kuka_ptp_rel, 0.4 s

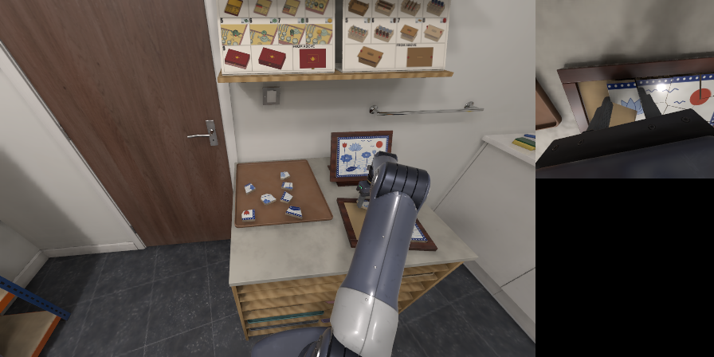R joints 33 62 44 0 74 -37, 581 -341 859, 0 0 -100, 7 -100 0, 47. Torso joints 455. Base. Camera 27 144 1492, 77 -7 -63, -10 -100 0

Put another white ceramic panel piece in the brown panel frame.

PTP_REL {A1 0.06, A2 0.26, A3 -0.50, A4 0.00, A5 0.23, A6 -0.07}
GRIP(37.2)
